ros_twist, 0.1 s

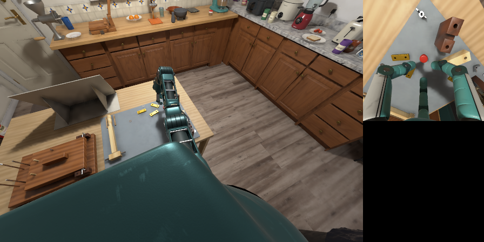R 201 617 107, 0 0 -100, 17 -98 0, 39, tips 0 -28 152, 24 14 152, -24 14 152. Base. Head 64 56. Camera 61 65 687, 24 50 -83, 90 -44 0

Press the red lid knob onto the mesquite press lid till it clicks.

twist: {linear: {x: 0.000, y: 0.000, z: 0.000}, angular: {x: 0.00, y: 0.00, z: 0.00}}
gripper: {position: 0.040}
thumb: {thumb_x: 0.000, thumb_y: 0.000, thumb_z: 0.000}
index: {index_x: 0.000, index_y: 0.000, index_z: 0.000}
middle: {middle_x: 0.000, middle_y: 0.000, middle_z: 0.000}
cmd_vel: {linear: {x: 0.000, y: 0.000}, angular: {z: 0.00}}
head: {pan: 0.00, tilt: 0.00}
